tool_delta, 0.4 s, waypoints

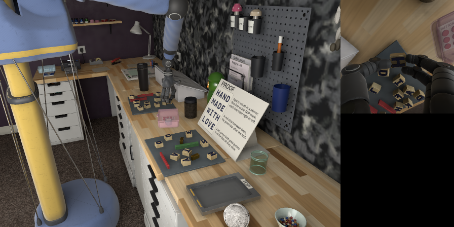R -30 663 1672, 0 100 0, -45 0 -89, 26, tips 0 -25 158, 15 27 160, -15 21 159. Base. Camera 1460, -2 41 91, 100 4 0

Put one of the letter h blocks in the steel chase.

R542584442500500506485t500508497i500489496m500499500 B500500500
